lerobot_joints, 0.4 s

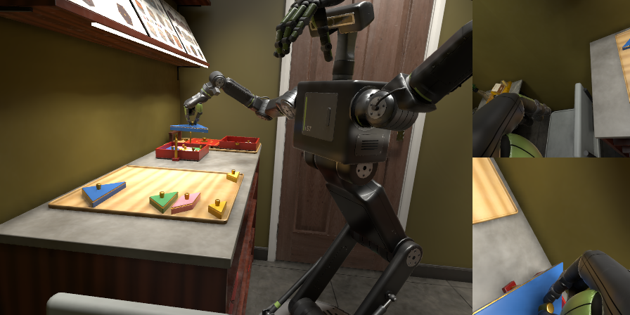R joints 138 104 -113 111 66 -83 9, 368 -561 1050, -3 -25 -97, 99 -15 1, 1, tips 15 35 124, 16 57 126, 7 45 63, -10 42 56, -22 42 51. L joints 7 130 38 114 122 -78 43, 342 253 1276, 0 0 -100, -100 0 0, 96, tips 15 12 123, 21 -106 124, 4 -106 125, -13 -107 122, -28 -104 102. Torso joints 406. Base. Camera 705 789 1196, -38 -90 -22, -93 38 4
{"right_j1.pos": 138.2, "right_j2.pos": 104.2, "right_j3.pos": -113.3, "right_j4.pos": 111.3, "right_j5.pos": 66.0, "right_j6.pos": -82.8, "right_j7.pos": 9.2, "right_grip.pos": 1, "right_thumb_x.pos": 15.2, "right_thumb_y.pos": 35.0, "right_thumb_z.pos": 124.0, "right_index_x.pos": 15.9, "right_index_y.pos": 56.8, "right_index_z.pos": 125.5, "right_middle_x.pos": 6.7, "right_middle_y.pos": 44.8, "right_middle_z.pos": 62.8, "right_ring_x.pos": -9.7, "right_ring_y.pos": 42.5, "right_ring_z.pos": 55.9, "right_little_x.pos": -21.8, "right_little_y.pos": 41.9, "right_little_z.pos": 50.9, "left_j1.pos": 7.1, "left_j2.pos": 130.0, "left_j3.pos": 37.9, "left_j4.pos": 113.6, "left_j5.pos": 121.9, "left_j6.pos": -77.9, "left_j7.pos": 43.2, "left_grip.pos": 100, "left_thumb_x.pos": 15.0, "left_thumb_y.pos": 12.0, "left_thumb_z.pos": 123.1, "left_index_x.pos": 21.1, "left_index_y.pos": -105.7, "left_index_z.pos": 124.2, "left_middle_x.pos": 4.0, "left_middle_y.pos": -106.2, "left_middle_z.pos": 125.3, "left_ring_x.pos": -12.6, "left_ring_y.pos": -106.9, "left_ring_z.pos": 121.5, "left_little_x.pos": -28.2, "left_little_y.pos": -104.4, "left_little_z.pos": 102.2, "t1.pos": 406.2, "forward.pos": 0.0, "left.pos": 0.0, "turn_left.pos": 0.0}

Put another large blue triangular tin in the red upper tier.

{"right_j1.pos": 137.6, "right_j2.pos": 110.1, "right_j3.pos": -107.1, "right_j4.pos": 108.3, "right_j5.pos": 57.9, "right_j6.pos": -89.8, "right_j7.pos": 11.1, "right_grip.pos": 0, "right_thumb_x.pos": 18.2, "right_thumb_y.pos": 60.0, "right_thumb_z.pos": 113.4, "right_index_x.pos": 21.1, "right_index_y.pos": 31.9, "right_index_z.pos": 113.7, "right_middle_x.pos": 6.7, "right_middle_y.pos": 44.8, "right_middle_z.pos": 62.6, "right_ring_x.pos": -9.9, "right_ring_y.pos": 41.9, "right_ring_z.pos": 56.0, "right_little_x.pos": -21.5, "right_little_y.pos": 41.9, "right_little_z.pos": 50.8, "left_j1.pos": 7.1, "left_j2.pos": 130.1, "left_j3.pos": 37.9, "left_j4.pos": 113.4, "left_j5.pos": 122.0, "left_j6.pos": -78.0, "left_j7.pos": 43.1, "left_grip.pos": 100, "left_thumb_x.pos": 15.0, "left_thumb_y.pos": 12.0, "left_thumb_z.pos": 123.1, "left_index_x.pos": 21.1, "left_index_y.pos": -105.7, "left_index_z.pos": 124.2, "left_middle_x.pos": 4.0, "left_middle_y.pos": -106.2, "left_middle_z.pos": 125.3, "left_ring_x.pos": -12.6, "left_ring_y.pos": -106.9, "left_ring_z.pos": 121.5, "left_little_x.pos": -28.2, "left_little_y.pos": -104.4, "left_little_z.pos": 102.2, "t1.pos": 405.1, "forward.pos": 0.0, "left.pos": 0.1, "turn_left.pos": 0.0}
